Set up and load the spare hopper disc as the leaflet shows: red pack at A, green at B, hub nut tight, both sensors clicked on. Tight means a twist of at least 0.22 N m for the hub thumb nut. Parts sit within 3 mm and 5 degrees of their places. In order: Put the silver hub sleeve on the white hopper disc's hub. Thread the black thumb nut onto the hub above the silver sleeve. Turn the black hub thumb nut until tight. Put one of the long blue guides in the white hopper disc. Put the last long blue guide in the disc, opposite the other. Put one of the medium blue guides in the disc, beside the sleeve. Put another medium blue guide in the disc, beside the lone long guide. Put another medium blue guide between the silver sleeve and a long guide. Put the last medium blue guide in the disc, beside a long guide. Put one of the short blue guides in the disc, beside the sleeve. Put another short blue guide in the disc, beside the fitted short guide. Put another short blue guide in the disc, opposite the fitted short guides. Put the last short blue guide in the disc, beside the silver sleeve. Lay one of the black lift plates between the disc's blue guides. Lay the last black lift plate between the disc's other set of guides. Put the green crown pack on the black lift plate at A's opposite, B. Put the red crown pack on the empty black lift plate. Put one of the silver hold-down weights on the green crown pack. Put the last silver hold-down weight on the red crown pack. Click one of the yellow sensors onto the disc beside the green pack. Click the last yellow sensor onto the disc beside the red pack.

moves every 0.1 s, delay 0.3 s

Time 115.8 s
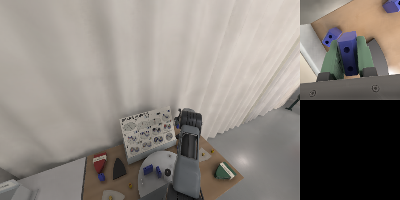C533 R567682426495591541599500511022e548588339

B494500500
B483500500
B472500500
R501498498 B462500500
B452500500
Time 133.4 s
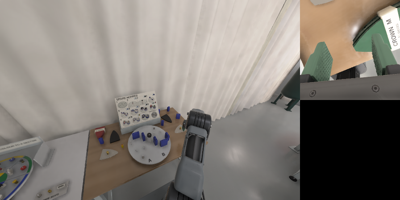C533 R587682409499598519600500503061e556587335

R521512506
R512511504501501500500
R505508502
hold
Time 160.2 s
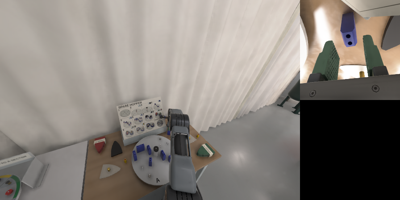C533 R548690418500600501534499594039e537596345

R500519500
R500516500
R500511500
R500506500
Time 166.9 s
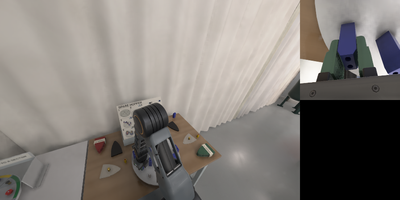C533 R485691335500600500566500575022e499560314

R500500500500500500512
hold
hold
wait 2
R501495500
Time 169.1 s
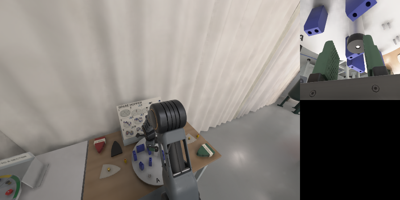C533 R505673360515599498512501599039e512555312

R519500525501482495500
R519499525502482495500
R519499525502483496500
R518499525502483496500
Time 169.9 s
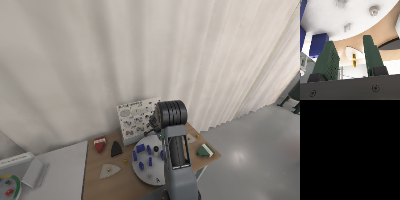C533 R522672382526596511459500591039e517560321

R519499525503482496500
R518502524503483496500
R516505523503484497500
R512507519503488498500
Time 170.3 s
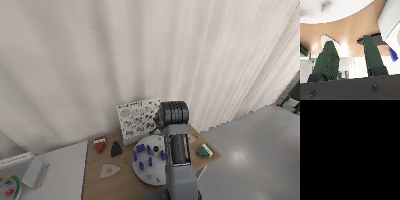C533 R530672394527594522437500577039e521563324

R507509511502494499500
R503507505
R501504502
hold
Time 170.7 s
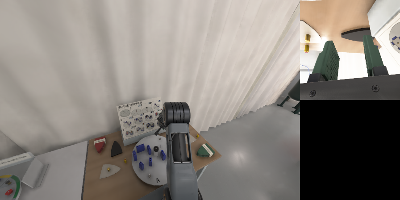C533 R537675403525591531422500562039e525567328

hold
hold
B504500497
B514500490
B523500482
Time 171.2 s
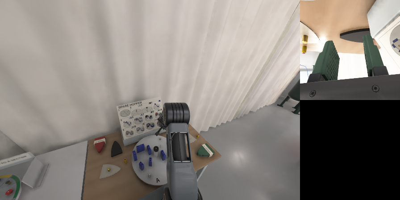C533 R537676403525591532422500562039e525568330

B523500482
B513500489
R501498498
B501500500
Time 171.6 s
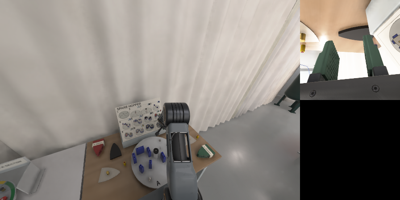C533 R537676403525591532422500562039e525568330

B502500499
B504500498
B505500497
B505500496
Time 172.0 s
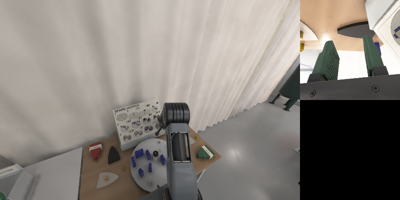C533 R537676404525591532422500562039e525568330

B506500495
B507500494
B507500494
B508500494
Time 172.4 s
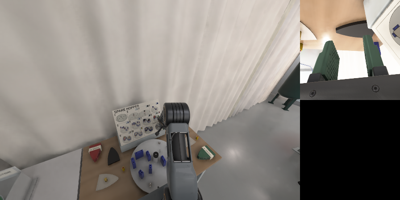C533 R537676403525591532422500562039e525568330

B509500493
B510500493
B510500493
B510500492
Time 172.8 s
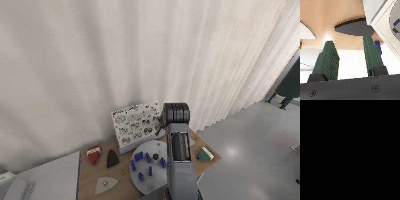C533 R537676404525591532422500562039e525568330

B510500492
B510500492
B511500492
B511500492
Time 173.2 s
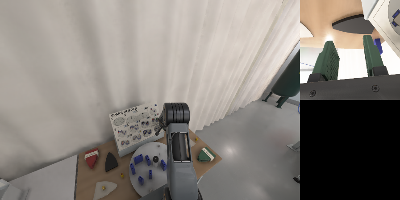C533 R537676403525591532422500562039e525568330

B510500493
B510500493
B509500493
B509500493
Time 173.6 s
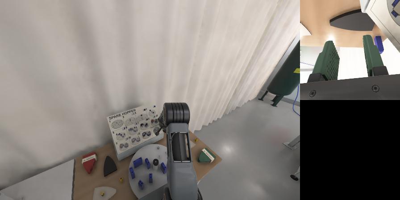C533 R537676403525591532422500562039e525568330

B508500494
B508500494
B507500495
B506500495
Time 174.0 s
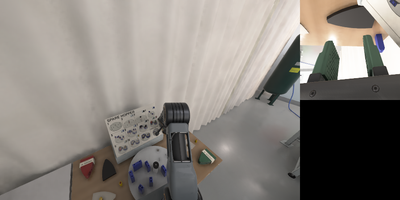C533 R537676403525591532422500562039e525568330

B505500496
B505500497
B504500498
B503500498
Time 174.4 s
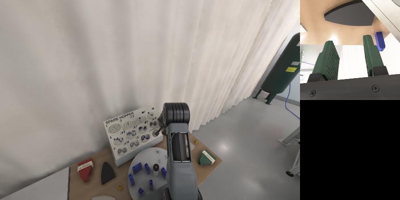C533 R537676403525591532422500562039e525568330

hold
hold
hold
hold
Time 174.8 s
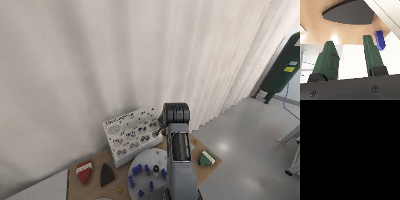C533 R537676403525591532422500562039e525568330

B501500500
B502500499
hold
B502500498
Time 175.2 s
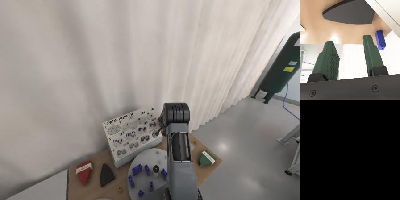C533 R537676403525591532422500562039e525568330

B502500498
B503500498
B503500497
B503500497
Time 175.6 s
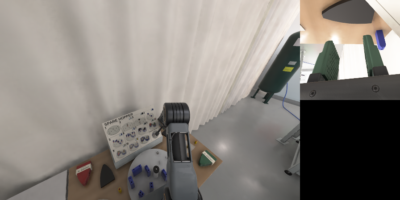C533 R537676404525591532422500562039e525568330

B503500497
B504500497
B504500497
B504500497
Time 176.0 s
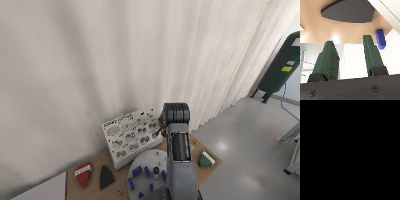C533 R537676403525591532422500562039e525568330

B505500497
B505500496
B505500496
B505500496
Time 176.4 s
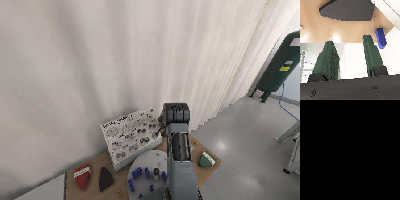C533 R537676403525591532422500562039e525568330

B505500496
B505500496
B505500496
B505500496
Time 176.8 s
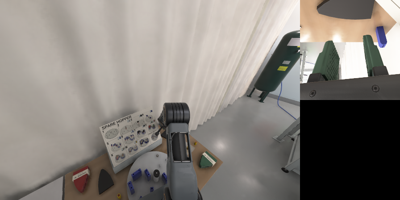C533 R537676403525591532422500562039e525568330

B506500496
B506500496
B505500496
B505500496
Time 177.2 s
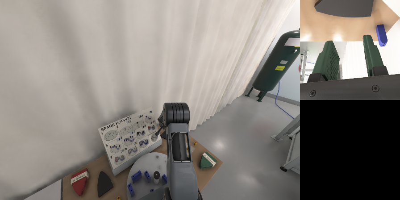C533 R537676403525591532422500562039e525568330

B505500496
B505500496
B505500497
B505500497
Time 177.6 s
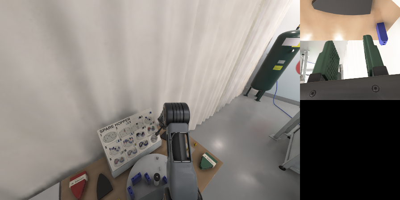C533 R537676403525591532422500562039e525568330

B505500497
B505500496
B504500497
B504500497
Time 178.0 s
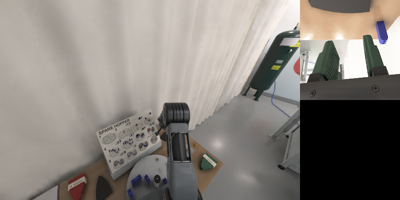C533 R537676403525591532422500562039e525568330

B504500497
B503500497
B503500498
B503500498
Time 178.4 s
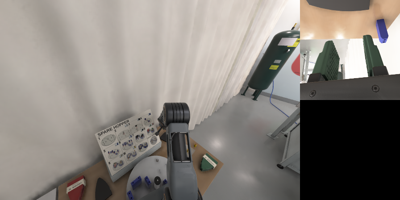C533 R537676403525591532422500562039e525568330

B503500498
hold
B502500499
B502500499
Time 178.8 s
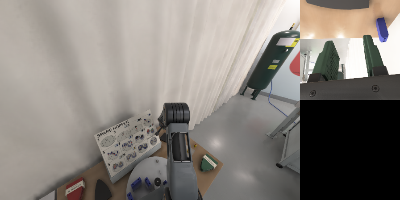C533 R537676403525591532422500562039e525568330

hold
B501500499
hold
hold
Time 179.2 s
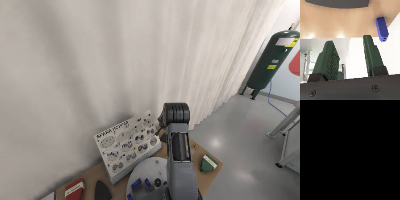C533 R537676403525591532422500562039e525568330

hold
hold
hold
hold
